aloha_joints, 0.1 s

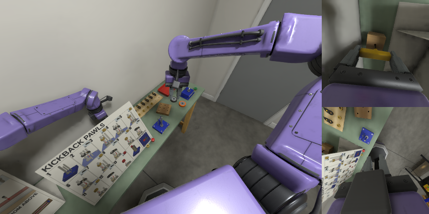R joints 159 33 28 109 -16 -84 79, 460 -220 324, 0 0 -100, -33 -94 0, 22. L joints 103 28 59 78 84 82 -44, 583 164 121, 0 1 -100, -90 -43 -1, 83. Torso joints 840. Base. Camera 123 -27 692, 61 -22 -76, -35 -94 0
[1.800, 0.485, 1.027, 1.358, 1.465, 1.424, -0.774, 0.88, 2.773, 0.575, 0.488, 1.894, -0.282, -1.468, 1.376, 0.24, 0.840, 0.000, 0.000, 0.000]

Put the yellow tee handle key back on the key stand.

[1.800, 0.485, 1.027, 1.358, 1.465, 1.424, -0.775, 1.00, 2.773, 0.575, 0.488, 1.894, -0.282, -1.468, 1.376, 0.24, 0.840, 0.000, 0.000, -0.001]
